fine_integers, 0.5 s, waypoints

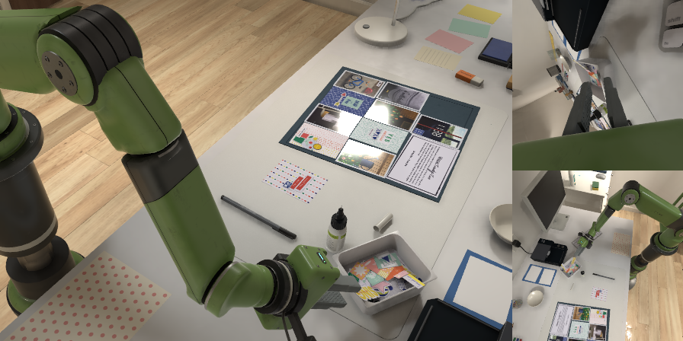R 535 161 66, 41 69 -60, -31 -51 -80, 21. Camera 649 -240 683, -41 59 -69, 83 56 0
53462,16067,6595,-21453,5980,-2956,2146

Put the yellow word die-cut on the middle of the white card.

53842,16742,5676,-21315,6022,-3063,2145
